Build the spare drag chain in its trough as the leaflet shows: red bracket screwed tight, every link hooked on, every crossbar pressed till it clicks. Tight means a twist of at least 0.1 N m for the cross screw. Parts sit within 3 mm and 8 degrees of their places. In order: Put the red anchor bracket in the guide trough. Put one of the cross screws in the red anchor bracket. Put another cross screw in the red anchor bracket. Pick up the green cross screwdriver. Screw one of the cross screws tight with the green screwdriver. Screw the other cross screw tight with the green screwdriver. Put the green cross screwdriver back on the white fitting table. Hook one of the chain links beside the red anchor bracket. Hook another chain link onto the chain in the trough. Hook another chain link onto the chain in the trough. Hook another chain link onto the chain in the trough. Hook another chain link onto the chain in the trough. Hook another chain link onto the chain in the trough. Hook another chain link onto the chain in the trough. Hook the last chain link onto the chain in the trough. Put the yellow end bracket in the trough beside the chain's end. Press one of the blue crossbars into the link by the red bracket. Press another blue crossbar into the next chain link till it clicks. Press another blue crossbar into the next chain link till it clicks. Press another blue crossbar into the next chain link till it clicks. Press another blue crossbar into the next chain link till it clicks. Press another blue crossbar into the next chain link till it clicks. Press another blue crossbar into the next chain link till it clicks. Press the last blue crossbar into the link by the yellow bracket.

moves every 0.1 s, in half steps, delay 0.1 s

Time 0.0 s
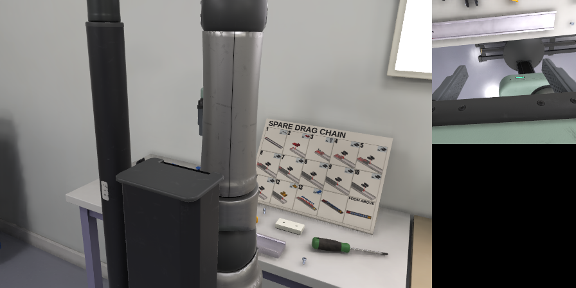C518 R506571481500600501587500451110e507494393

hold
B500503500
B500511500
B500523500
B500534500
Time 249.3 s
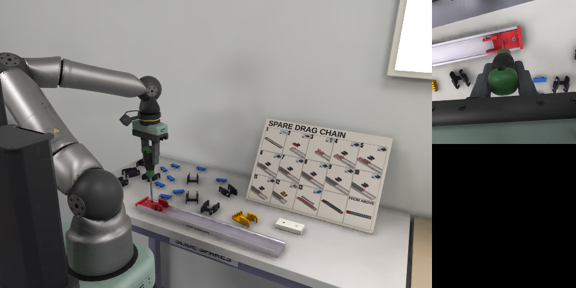C518 R452605521499600500431500573032e375532476

R500506500500558500500
R500506500500558500500
R500506500500556500500
R499506502498556499500
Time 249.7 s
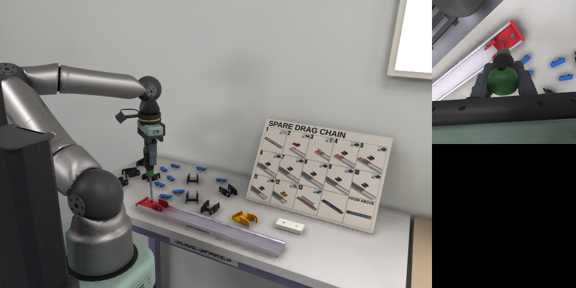C518 R452605521499600500463500593032e371539479

R498506503498558499500
R500508500500558500500
R501506498502558501500
R500506500500558500500
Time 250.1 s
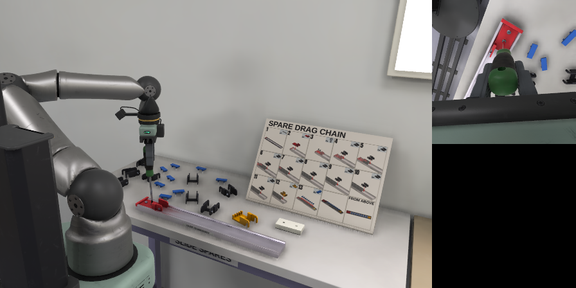C518 R452605521499600500511500599032e370545483

R499506502498556499500
R500506500500558500500
R500506500500558500500
R500508500500556500500
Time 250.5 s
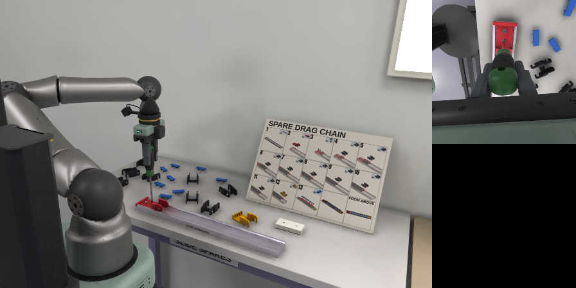C518 R452605521499600500552501586032e368551486

R500506500500558500500
R500506500500558500500
R499506502498558499500
R500508500500556500500
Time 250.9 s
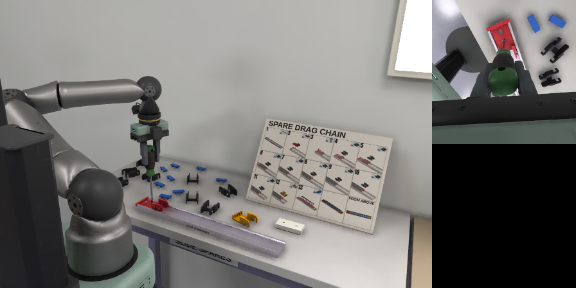C518 R452605521499600500580501560032e368557488

R500506500500556500500
R500506500500558500500
R500508500500558500500
R500506500500558500500
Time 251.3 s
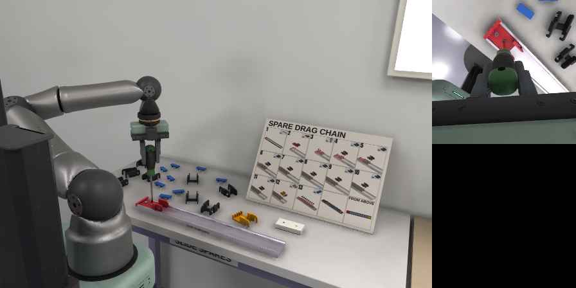C518 R452605520499600501598501521032e367562491

R500506500500558500500
R500506500500558500500
R500508500500558500500
R499506502498556499500
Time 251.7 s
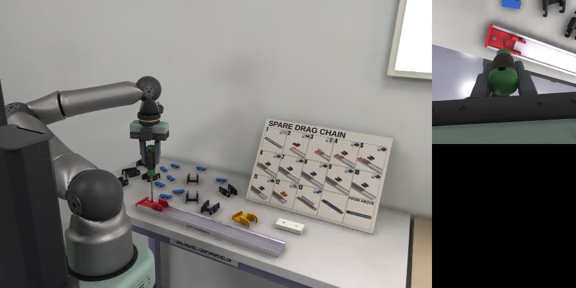C518 R451605520499600501596501472032e368566493

R499502502498542499500
R500496500500516500500
R500496500500498500500
R500498500500492500500
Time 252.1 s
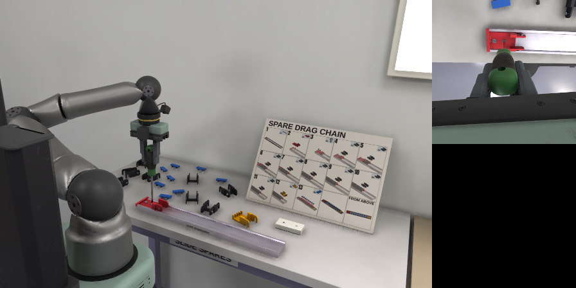C518 R451605520500600501593501463032e368568494

R500498500500492500500
R500496500
R500496500
R500496500
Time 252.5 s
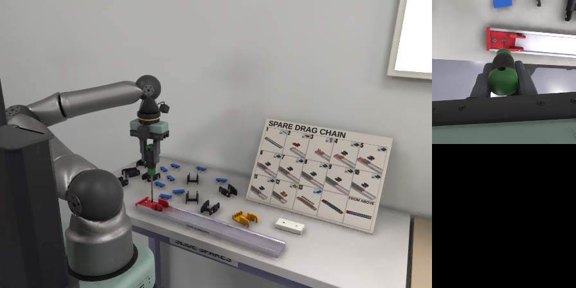C518 R451604520500600501594501465032e368567494

R500496500
hold
hold
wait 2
Re498490495
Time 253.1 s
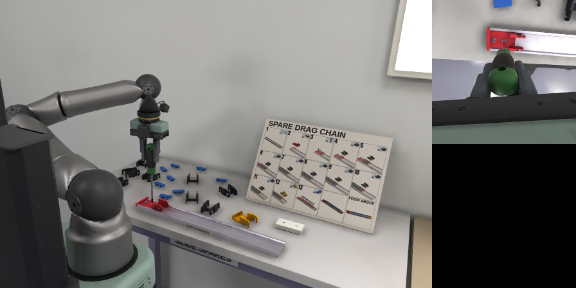C518 R451604520500600501594501465032e368567493

hold
R500500500500494500500e499476490
R500500500500462500500e499452477
R498500499500428500500
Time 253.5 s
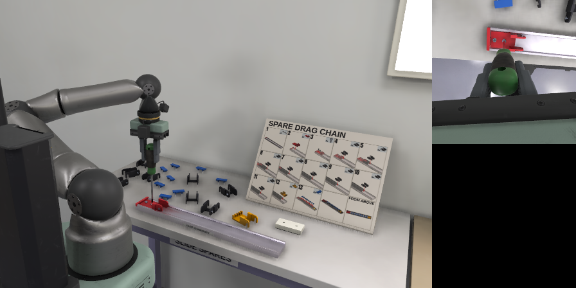C518 R451604520499600501599501485032e368561491

R500500500500414500500
R502500501500412500500
R498498499501412498500e504456477
R498498499501412498500
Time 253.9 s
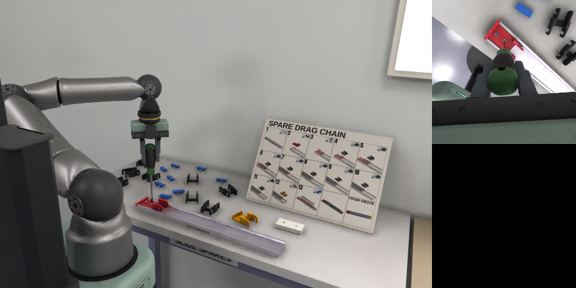C518 R451604520499600500587501550032e368550485

R502500501500412500500
R503500499500412500500
R498498499501410498500e515454469
R498500499501410498500
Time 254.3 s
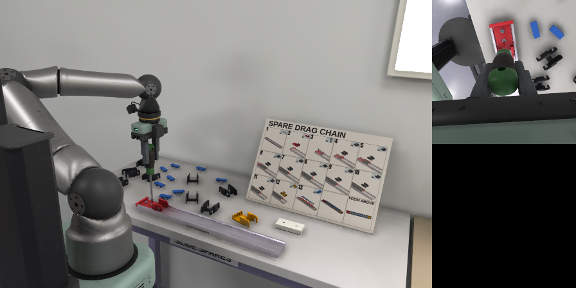C518 R451604521499600500535500594032e371539479

R501500503500412500500
R500498500500412500500
R500498500500412500500e526456471
R500500500500412500500e521468480
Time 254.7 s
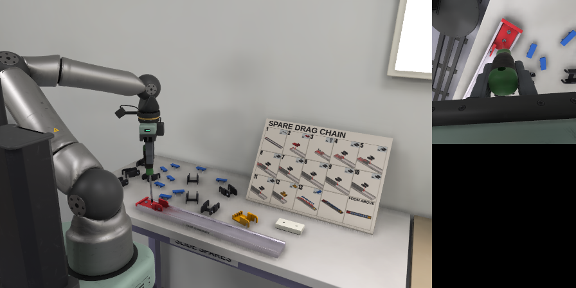C518 R451604521500600499477501597032e377528472

R500500500500412500500
R500500500500412500500
R504500497502412501500
R503498499502412501500
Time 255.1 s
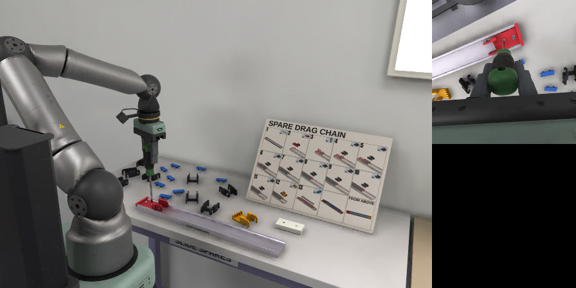C518 R451604521500600499421500561032e384518467

R499498502500412500500e542458471
R497498501501412498500
R502498501500412500500
R501500498500412500500
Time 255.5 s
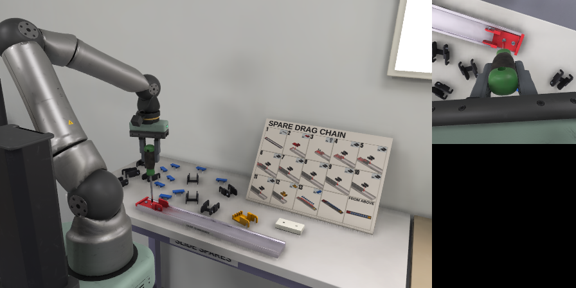C518 R451604521500600500400500497032e395509460

R499500502500412500500e538476482
R497498501500412500500e513492493
R499500502500412500500e505496498
R500500500500410500500e505498498
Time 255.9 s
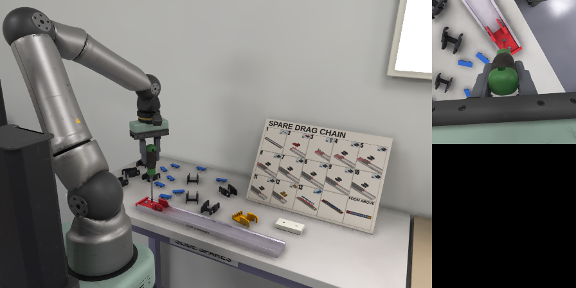C518 R451604521501600500424501435032e401505458

R501498498500410500500e504498497
R502498501500418500500e505498498
R500500500500450500500e504498500
R500500500500484500500
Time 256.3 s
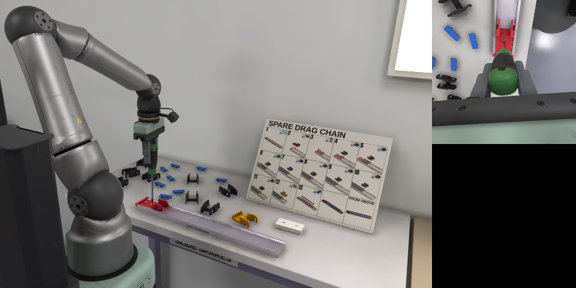C518 R451604521500600500471501404032e402505457

hold
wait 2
R500500500
R500502500
R500504500
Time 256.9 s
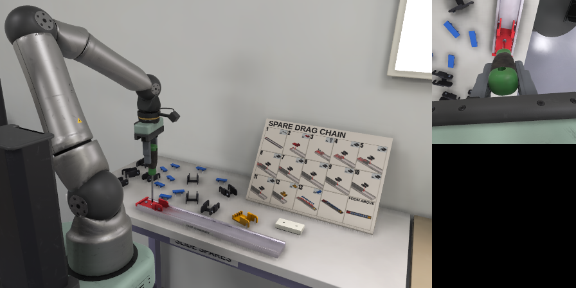C518 R451604521501600500471501404032e402505457

R500504500
R498504499
R498504499
R500504500
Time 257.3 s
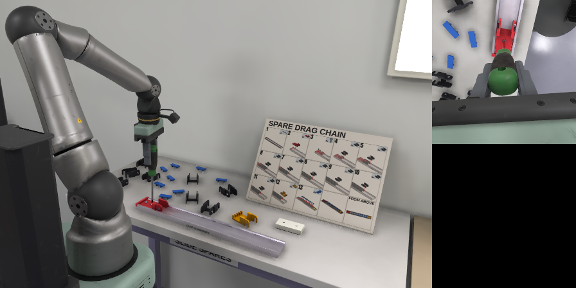C518 R451605521501600500471501404032e402505458

R500504500
hold
hold
R500504500
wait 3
R500506500
hold
R500506500500512500500
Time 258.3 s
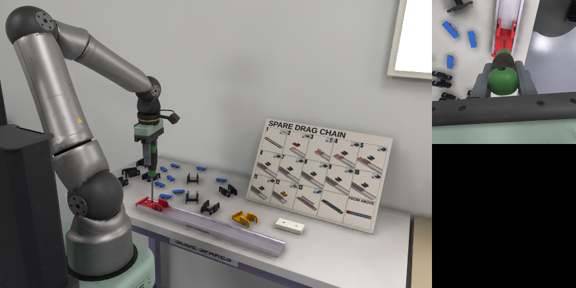C518 R451605521500600500470500405032e402505458

R500506500500536500500
R500506500500552500500
R500506500500556500500
R501506498500558500500
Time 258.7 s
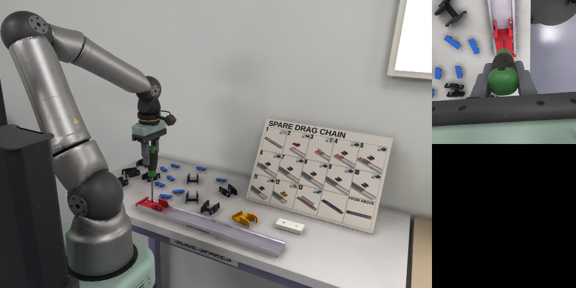C518 R451605521500600500441500419032e396509461

R501506498500558500500
R501506498500558500500
R499506502498558499500
R500500500500496500500
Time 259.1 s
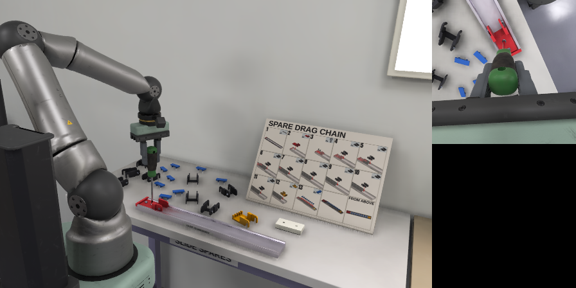C518 R451605521500600500413500450032e389514465

hold
hold
hold
hold
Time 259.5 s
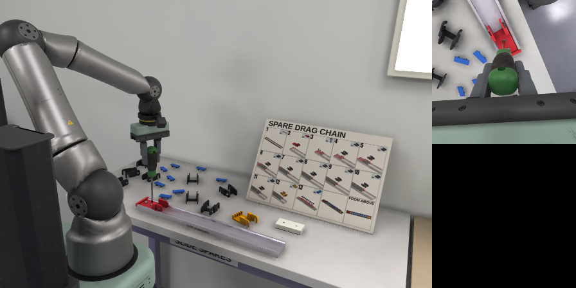C518 R451605521500600500420500440032e391512463

R500490500
R499478502
R500460500
R508446493500502500500
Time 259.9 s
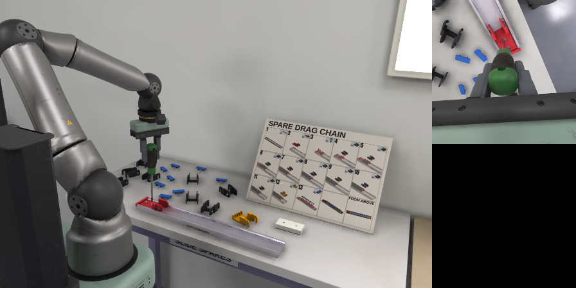C518 R451600521500600500420500440032e391511461

R534452485500510500500
R561468477500520500500
R582482473499528502500
R586490470498532499500
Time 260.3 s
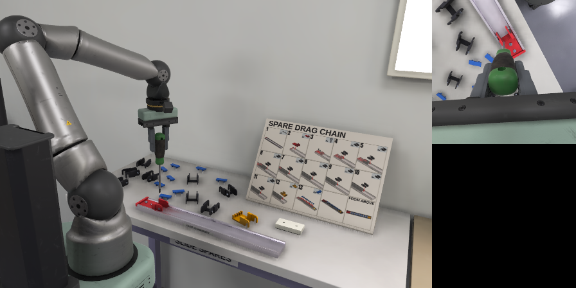C518 R466592515499600500411499455032e396509462

R585494472498534499500
R580494472500536500500
R577494474500536500500
R570492478498534499500
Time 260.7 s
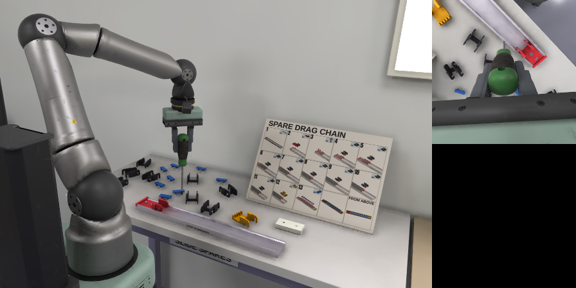C518 R483591510499600500402499480032e404508470

R567494478498534499500
R568496474501534498500
R567498476501534498500e534510538
R564498481499534497500
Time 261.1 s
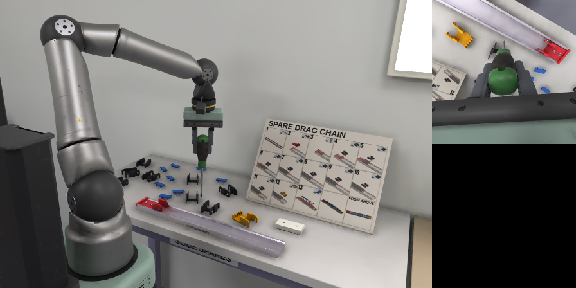C518 R496590505500600500400500503032e413510478

R555498483498534495500
R548496481499534493500
R544498483500534491500
R545500486500534491500
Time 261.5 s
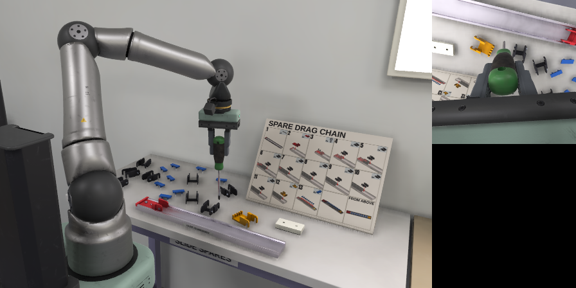C518 R509590501505600499406505533032e418513486

R544500483500534491500
R541500484501534489500
R536500486501532487500
R536500486501532487500
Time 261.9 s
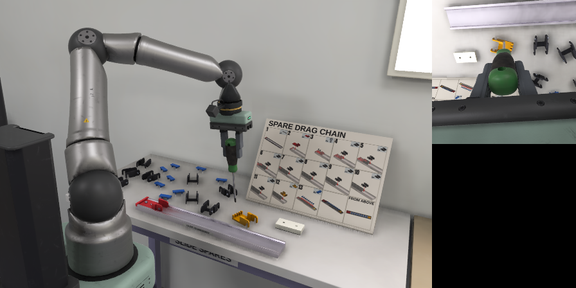C518 R517590498512599498416511553032e421517492

R538500485502532488500
R542500482504532489500
R539500480505532487500
R540502479505532487500
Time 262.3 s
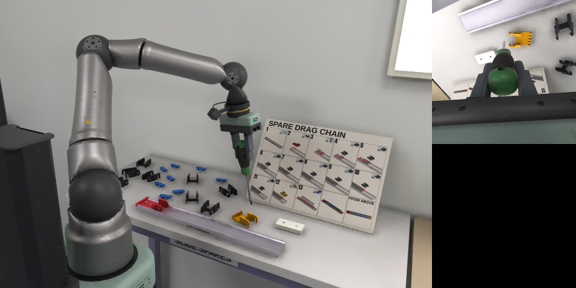C518 R527590493522598497436517575032e424521497

R539502483505532487500
R541502484505532487500
R539504483506530485500
R538506482507530483500
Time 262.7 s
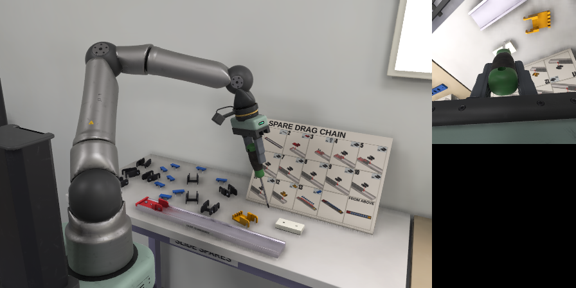C518 R535591490529596495455518587032e428526502

R541506484507530483500
R539510483508528482500
R542510482510528483500e518526524
R542508482510528483500
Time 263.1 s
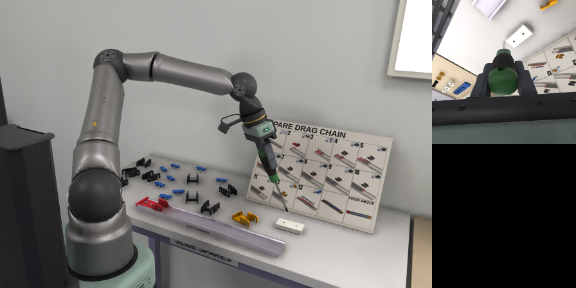C518 R544593486540591493478517596032e431531507

R545510482511528481500
R548510479511528481500
R554512478511526481500
R556516479512524479500
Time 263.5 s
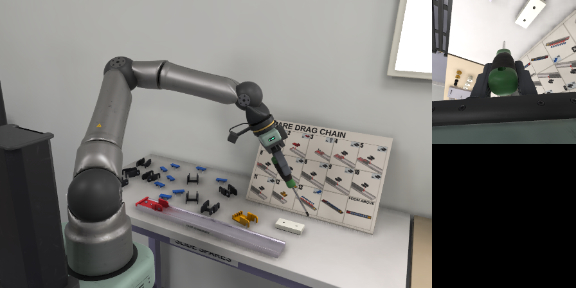C518 R555595482551586491501510599032e438536511

R558518475513522477500
R564518476512520479500
R568522477507514479500e553518504
R569526475502506480500
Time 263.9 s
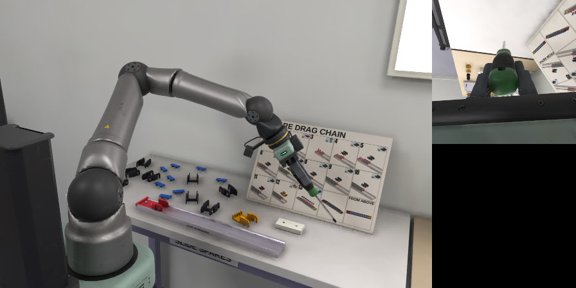C518 R569600476563577489516500599032e448540513

R569528472498500483500
R569532472497498485500e565516495
R567536476498498487500
R562544480499500490500
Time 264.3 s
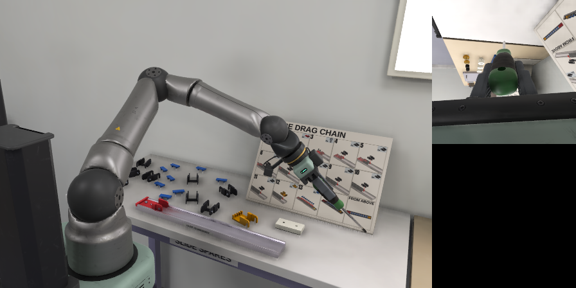C518 R586608470571569488517500599032e462544512

R548552484499500493500
R535554490e543544506
R520540497498498499500
R506522501
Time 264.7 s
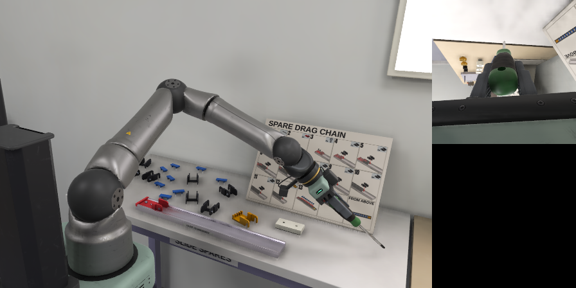C518 R592618468573567488517500599032e471552513

R500510500
R500508500
hold
hold
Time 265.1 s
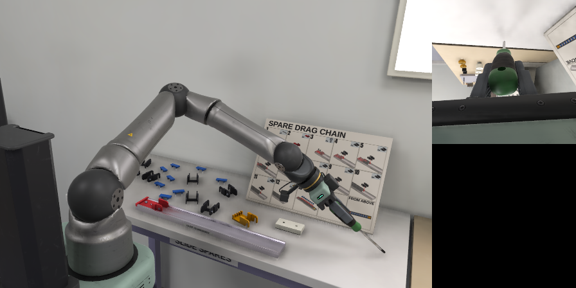C518 R592620468573567488516500599032e472553513

hold
R502502501500500500508
R500506500
R498510499
R497508501
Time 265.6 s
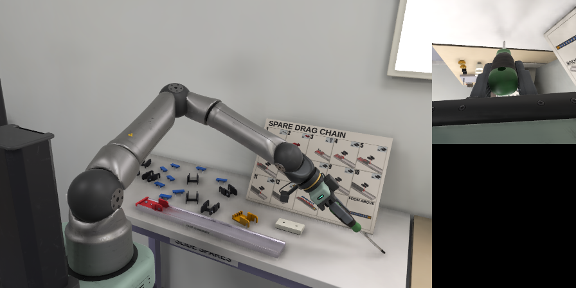C518 R592621468573567488516500599032e472554513

R497508501
R495510502499500497500
R494510503
R495510502
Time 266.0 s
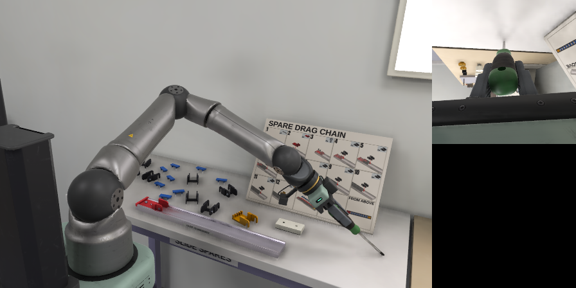C518 R591623468574566488516500599032e471556515

R496508500
R496508500
R495512502501500498500
R495512502
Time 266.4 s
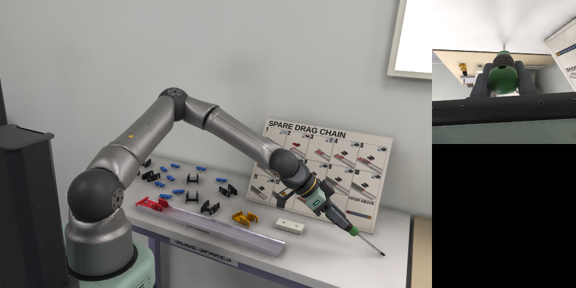C518 R590625468574566488517500599032e471558516

R495508502
R495508502500500500500
R495510502
R494512503498500499500
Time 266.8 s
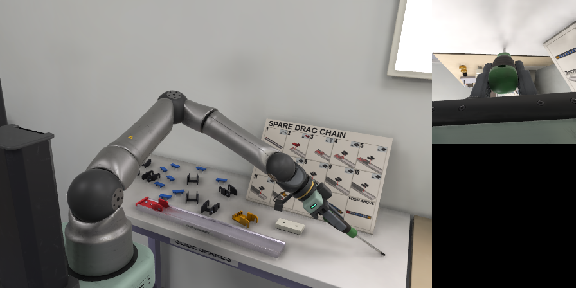C518 R589627469575565488517500599032e470560517

R492510502
R491510500501500498500
R494508499
R496508500
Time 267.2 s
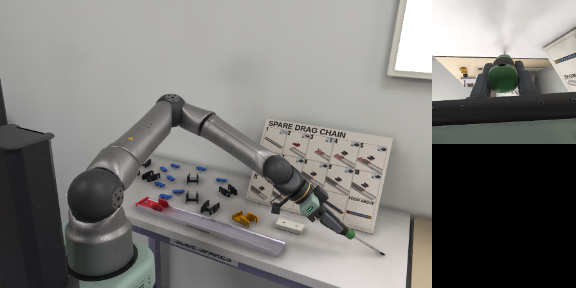C518 R587629469576564488517499599032e468563518

R495510502498500499500
R495510502
R496508503
R497508501
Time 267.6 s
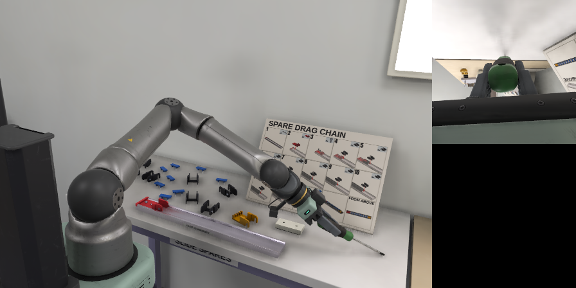C518 R586631469576564487517500599032e467566519

R496512500501500498500
R496512500
R497510498
R498510499500500500500
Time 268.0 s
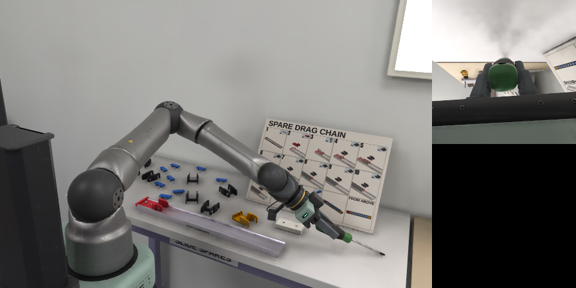C518 R586633469577563487517499599032e466569520

R497512501498500499500
R496510503
R496510500501500498500
R497510498
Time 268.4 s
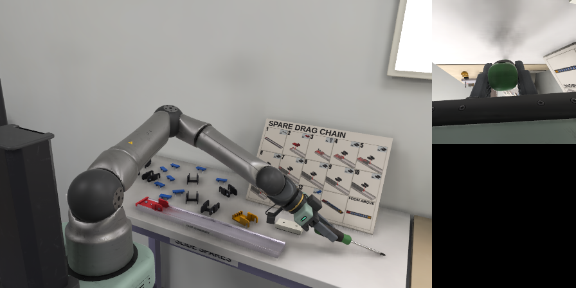C518 R585636469578562487517500599032e465573521

R498510499
R498512503498500499500
R498512503
R499510502
